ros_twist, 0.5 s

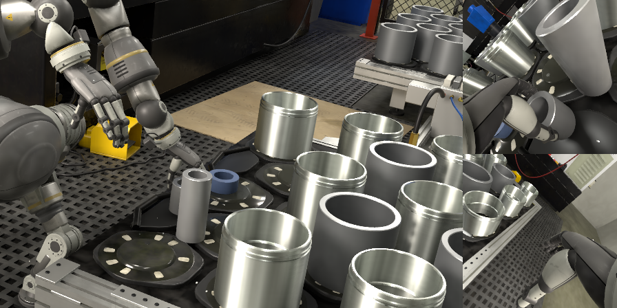R 520 -160 381, 0 0 -100, 100 0 0, 81, tips 13 -10 103, 18 89 104, 3 89 105, -11 90 102, -24 88 86. L 452 323 74, 1 0 -100, -91 -43 0, 59, tips 13 -4 106, 19 -75 106, 3 -77 105, -11 -71 102, -23 -73 92. Camera 1155 -1104 833, -35 85 -38, 90 43 13

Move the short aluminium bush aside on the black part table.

right_twist: {linear: {x: 0.000, y: 0.000, z: 0.000}, angular: {x: 0.00, y: 0.00, z: 0.00}}
right_gripper: {position: 0.081}
right_thumb: {thumb_x: 0.000, thumb_y: 0.000, thumb_z: 0.000}
right_index: {index_x: 0.000, index_y: 0.000, index_z: 0.000}
right_middle: {middle_x: 0.000, middle_y: 0.000, middle_z: 0.000}
right_ring: {ring_x: 0.000, ring_y: 0.000, ring_z: 0.000}
right_little: {little_x: 0.000, little_y: 0.000, little_z: 0.000}
left_twist: {linear: {x: -0.040, y: -0.036, z: 0.185}, angular: {x: 0.00, y: 0.01, z: -0.26}}
left_gripper: {position: 0.044}
left_thumb: {thumb_x: 0.000, thumb_y: 0.000, thumb_z: 0.000}
left_index: {index_x: 0.000, index_y: 0.000, index_z: 0.000}
left_middle: {middle_x: 0.000, middle_y: 0.000, middle_z: 0.000}
left_ring: {ring_x: 0.000, ring_y: 0.000, ring_z: 0.000}
left_little: {little_x: 0.000, little_y: 0.000, little_z: 0.000}
